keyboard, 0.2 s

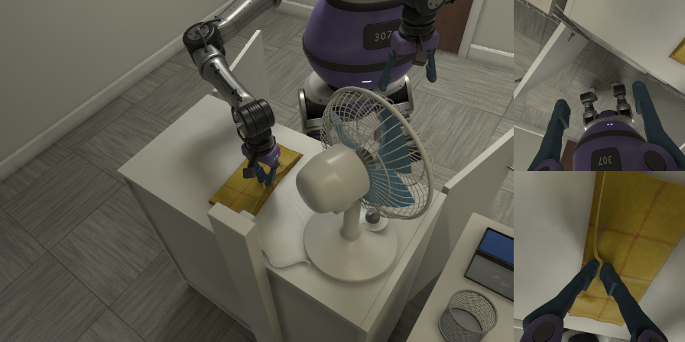R -79 793 664, 0 100 0, -83 0 56, 5. L 273 599 762, 0 100 0, -99 0 -13, 100. Camera 1617, -10 75 65, 99 13 0

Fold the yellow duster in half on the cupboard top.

R> a5 r14 w4 z2
